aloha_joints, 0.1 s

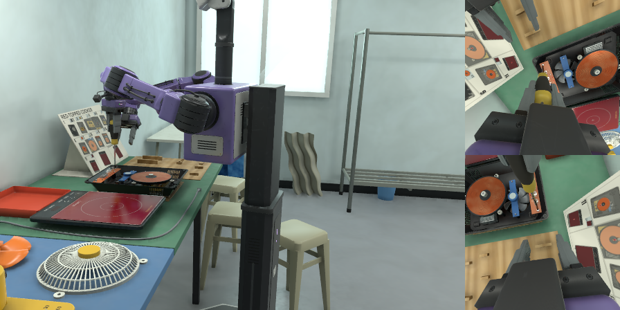R joints 109 45 54 77 -11 -79 -66, 569 -207 141, -10 57 -82, 98 18 0, 54. L joints 108 -8 75 53 -32 -106 -20, 543 -89 212, 0 0 -100, -93 37 0, 29. Torso joints 734. Base. Camera -405 1426 510, 27 -94 -22, -96 -29 4
[1.878, -0.134, 1.312, 0.924, -0.562, -1.852, -0.351, 0.30, 1.911, 0.781, 0.938, 1.340, -0.189, -1.387, -1.157, 0.58, 0.734, 0.000, 0.000, 0.000]

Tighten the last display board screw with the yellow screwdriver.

[1.884, -0.137, 1.304, 0.922, -0.553, -1.849, -0.320, 0.00, 1.911, 0.781, 0.938, 1.341, -0.190, -1.386, -1.158, 0.58, 0.734, 0.000, 0.000, 0.000]
